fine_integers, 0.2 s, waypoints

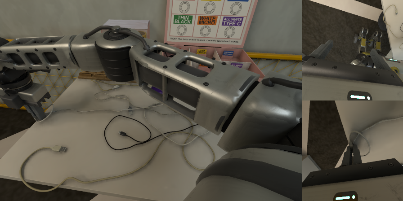R 578 23 19, 9 5 -99, -75 -65 -11, 6. L 234 330 412, 0 0 -100, 0 -100 0, 110. Base. Head -40 42. Camera 104 -53 365, 57 -48 -67, -64 -77 0
57833,2287,1873,-27752,12719,-977,558,23363,33027,41187,31398,24,40,11000,0,0,0,-6956,7329

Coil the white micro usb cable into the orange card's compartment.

55702,2334,1979,-30615,5449,-469,0,23351,32979,41206,31393,17,33,11000,0,2,1,-6947,7324
